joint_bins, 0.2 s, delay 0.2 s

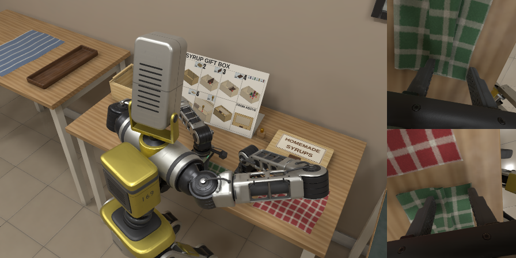R joints 107 48 -127 133 -98 65 -21, 306 -176 21, 0 0 -100, -97 -24 0, 50. L joints 73 17 -92 125 73 -93 32, 258 10 20, 0 0 -100, -97 -25 0, 50. Torso joints 349. Base. Camera -434 -689 1150, 50 54 -67, 73 -68 0

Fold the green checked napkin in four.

120 134 134 133 121 134 131 116 126 125 125 130 125 128 133 116 131 128 128 128
